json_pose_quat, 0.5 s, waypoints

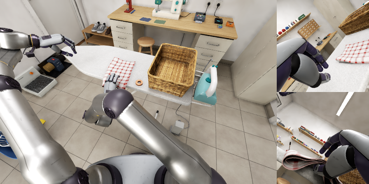R 538 153 902, 90 -15 -40, 40 -6 92, 34, tips 23 37 137, 26 87 138, 6 88 138, -15 89 134. L 639 388 1045, 30 -34 -89, -47 75 -45, 12, tips 17 -37 137, 24 -66 138, 5 -66 138, -13 -67 134. Camera 44 0 1436, 61 0 -79, -1 -100 0
{"right": {"position": [0.538, 0.153, 0.902], "rotation": [0.419, 0.637, 0.543, 0.352], "gripper": 0.034, "thumb": [0.023, 0.037, 0.137], "index": [0.026, 0.087, 0.138], "middle": [0.006, 0.088, 0.138], "ring": [-0.015, 0.089, 0.134]}, "left": {"position": [0.639, 0.388, 1.045], "rotation": [0.100, -0.277, 0.931, -0.215], "gripper": 0.012, "thumb": [0.017, -0.037, 0.137], "index": [0.024, -0.066, 0.138], "middle": [0.005, -0.066, 0.138], "ring": [-0.013, -0.067, 0.134]}}

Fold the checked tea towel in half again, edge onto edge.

{"right": {"gripper": 0.016, "thumb": [0.023, 0.041, 0.137], "index": [0.024, 0.072, 0.139], "middle": [0.005, 0.071, 0.139], "ring": [-0.013, 0.068, 0.134]}, "left": {"index": [0.024, -0.066, 0.137], "ring": [-0.013, -0.067, 0.133]}}
